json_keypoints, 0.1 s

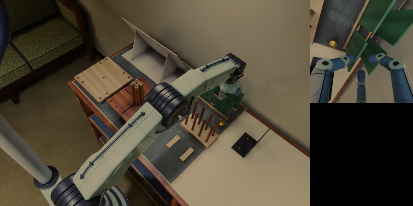R 751 -21 1012, 31 0 -95, 95 1 31, 37, tips 0 -26 147, 23 13 147, -23 13 147. Base. Camera 62 -248 1876, 38 40 -83, 73 -69 0
{"arm": {"points": [714.2, -21.3, 1126.3, 724.3, -21.4, 1003.4, 778.1, -21.0, 1020.9], "thumb": [0.0, -26.2, 146.9], "index": [22.7, 13.1, 146.5], "middle": [-23.1, 13.2, 146.9]}, "base": [0.0, 0.0, 0.000]}

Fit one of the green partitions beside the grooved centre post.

{"arm": {"points": [716.4, -21.9, 1116.3, 731.3, -22.0, 995.0, 775.4, -21.7, 1009.3], "thumb": [0.0, -20.2, 146.9], "index": [19.3, 11.4, 146.5], "middle": [-18.8, 10.6, 146.9]}, "base": [-0.1, 0.0, 0.000]}
